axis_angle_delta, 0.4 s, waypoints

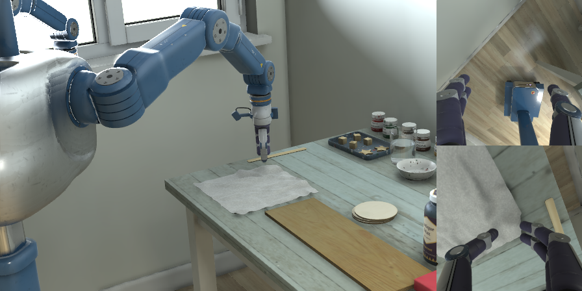R 655 -367 59, 0 0 -100, 96 29 0, 36, tips 0 -27 145, 12 26 147, -12 26 147. L 659 225 186, 0 0 -100, 0 -100 0, 126, tips 0 75 145, 12 -74 147, -12 -74 147. Camera -1117 -874 759, 88 32 -34, 31 -95 -8

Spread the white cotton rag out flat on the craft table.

right position: 1.3 0.2 -0.2; rotation: 0.05 -0.12 0.99 3.5; gripper: 3.6; thumb: 0.0 0.0 0.0; index: 0.0 0.0 0.0; middle: 0.0 0.0 0.0
left position: 0.0 0.0 0.0
